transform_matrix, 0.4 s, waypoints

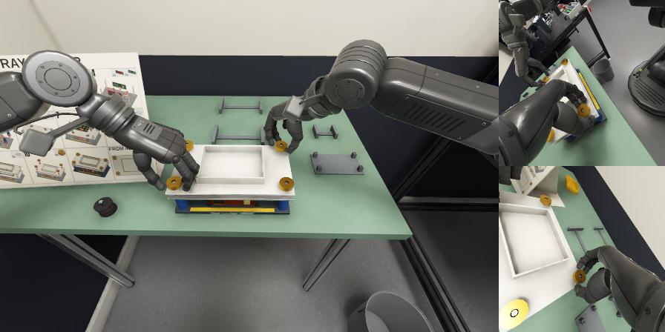R 557 -70 99, 0 0 -100, 79 62 0, 29, tips 10 25 123, 25 72 125, 5 67 123, -10 40 59, -22 41 53. L 442 158 99, 0 0 -100, 5 100 0, 30, tips 24 -25 124, 24 -74 126, 4 -67 124, -10 -42 58, -22 -40 53. Base. Head 1 35. Camera 182 2 419, 69 1 -72, 1 -100 0
right matrix: -0.619 0.785 0.003 0.557 0.785 0.619 -0.002 -0.070 -0.003 0.001 -1.000 0.099; gripper: 0.029; thumb: 0.010 0.025 0.123; index: 0.025 0.072 0.125; middle: 0.005 0.067 0.123; ring: -0.010 0.040 0.059; little: -0.022 0.041 0.053
left matrix: -0.999 0.050 -0.002 0.442 0.050 0.999 -0.003 0.158 0.002 -0.003 -1.000 0.099; gripper: 0.030; thumb: 0.024 -0.025 0.124; index: 0.024 -0.074 0.126; middle: 0.004 -0.067 0.124; ring: -0.010 -0.042 0.058; little: -0.022 -0.040 0.053
base: 0.000 0.000 0.000
head: 0.013 0.609

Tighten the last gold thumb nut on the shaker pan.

right matrix: -0.789 0.614 0.002 0.558 0.614 0.789 -0.004 -0.069 -0.004 -0.002 -1.000 0.099; gripper: 0.033; thumb: 0.015 0.023 0.124; index: 0.024 0.071 0.125; middle: 0.006 0.071 0.125; ring: -0.010 0.040 0.065; little: -0.021 0.039 0.058
left matrix: -0.984 -0.180 0.000 0.442 -0.180 0.984 0.003 0.159 0.000 0.003 -1.000 0.099; gripper: 0.036; thumb: 0.016 -0.023 0.124; index: 0.024 -0.071 0.125; middle: 0.007 -0.076 0.125; ring: -0.010 -0.041 0.064; little: -0.021 -0.040 0.057
